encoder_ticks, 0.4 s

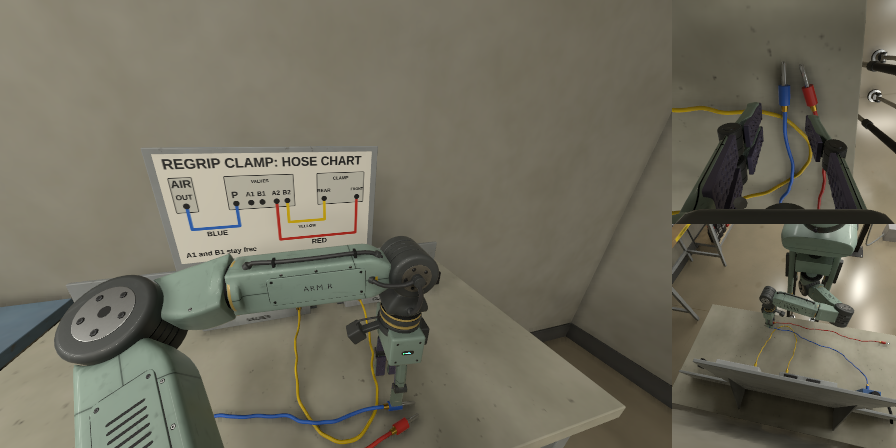R joints -36 110 68 128 -120 -94 1, 500 -188 81, 0 0 -100, -99 13 0, 44. Torso joints 580. Base. Camera 246 -22 499, 91 -22 -36, -24 -97 0
1636,3304,2817,3507,685,981,2055,44,580,0,0,2048

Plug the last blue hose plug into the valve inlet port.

1639,3269,2880,3548,749,1022,2026,23,580,0,0,2048
